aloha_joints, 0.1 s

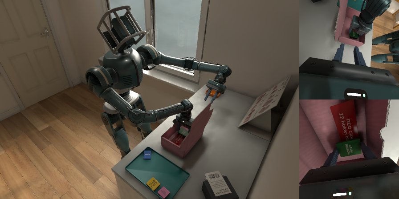R joints 64 -1 -75 65 59 -92 151, 489 46 37, 0 -2 -100, -100 -1 0, 67. L joints 68 43 -52 67 110 -92 -64, 547 219 214, -7 -70 -71, -99 -2 12, 30. Torso joints 454. Base. Camera 905 -724 920, -55 60 -59, 76 65 -4
[1.184, 0.753, -0.915, 1.174, 1.926, -1.606, -1.117, 0.27, 1.110, -0.011, -1.303, 1.133, 1.031, -1.614, 2.631, 0.61, 0.454, 0.000, 0.000, 0.000]

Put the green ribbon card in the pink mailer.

[1.184, 0.753, -0.915, 1.174, 1.926, -1.606, -1.118, 0.27, 1.097, -0.012, -1.309, 1.123, 1.021, -1.597, 2.625, 0.52, 0.454, 0.000, 0.000, 0.000]
